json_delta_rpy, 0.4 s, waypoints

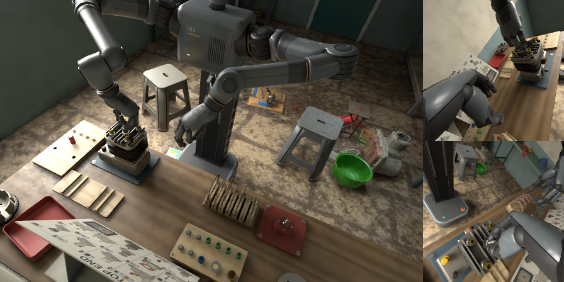R 534 -107 214, 10 -27 -96, -34 90 -29, 4, tips 17 37 123, 24 56 124, 6 59 125, -13 40 65. L 505 144 243, 0 0 -100, -83 56 0, 47, tips 17 -15 124, 26 -78 125, 6 -78 125, -13 -40 66. Base. Camera 1014 400 832, -65 -24 -72, -43 90 9

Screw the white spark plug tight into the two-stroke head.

{"right": {"position": {"x": 1.7, "y": 2.2, "z": 0.0}, "rotation": {"roll": 0.8, "pitch": -0.3, "yaw": -52.4}, "grip": 0.00, "thumb": {"thumb_x": 1.8, "thumb_y": 19.1, "thumb_z": -6.7}, "index": {"index_x": -1.0, "index_y": -8.0, "index_z": -3.0}, "middle": {"middle_x": 0.0, "middle_y": -11.6, "middle_z": -4.8}, "ring": {"ring_x": 0.0, "ring_y": 0.0, "ring_z": -3.9}}, "left": {"position": {"x": -0.1, "y": 0.3, "z": -0.2}, "thumb": {"thumb_x": -0.1, "thumb_y": -0.1, "thumb_z": 0.0}, "index": {"index_x": -0.1, "index_y": -0.7, "index_z": 0.1}, "middle": {"middle_x": 0.0, "middle_y": -0.3, "middle_z": 0.0}, "ring": {"ring_x": -0.3, "ring_y": 0.1, "ring_z": -0.7}}}
